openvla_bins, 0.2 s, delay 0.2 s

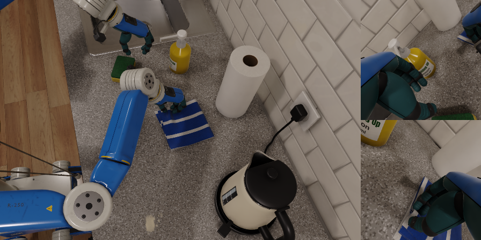R -38 -36 935, -12 48 87, 95 -19 24, 13, tips 15 34 124, 21 62 125, 4 63 125. L -139 -220 902, -11 48 87, -95 19 -23, 34, tips 15 -22 124, 21 -71 125, 4 -72 125. Base. Camera 829, 7 -47 -88

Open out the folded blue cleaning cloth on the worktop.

128 129 129 129 132 126 39 128 128 128 128 128 128 128 128 128 128 128 128 128 128 128 90 128 128 128 128 128 128 128 128 128 128 128 128
